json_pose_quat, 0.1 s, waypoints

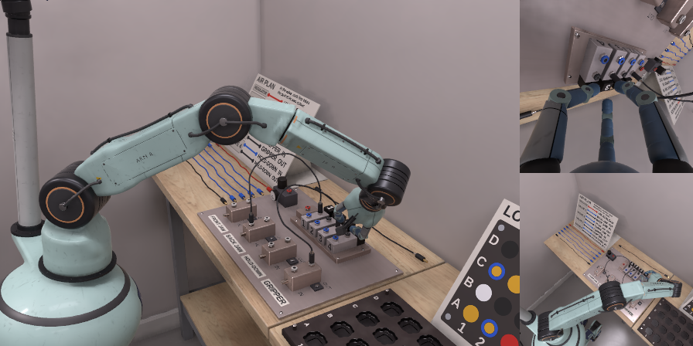R 530 -272 96, 27 61 -75, 23 71 66, 25, tips 0 -20 147, 19 11 152, -16 11 151. Camera -279 -1015 755, 53 73 -44, 81 -59 -2
{"arm": {"position": [0.530, -0.272, 0.096], "rotation": [0.086, 0.155, 0.922, 0.345], "gripper": 0.025, "thumb": [0.000, -0.020, 0.147], "index": [0.019, 0.011, 0.152], "middle": [-0.016, 0.011, 0.151]}}

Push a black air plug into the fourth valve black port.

{"arm": {"position": [0.530, -0.274, 0.097], "rotation": [0.083, 0.156, 0.923, 0.341], "index": [0.018, 0.010, 0.149], "middle": [-0.017, 0.010, 0.149]}}
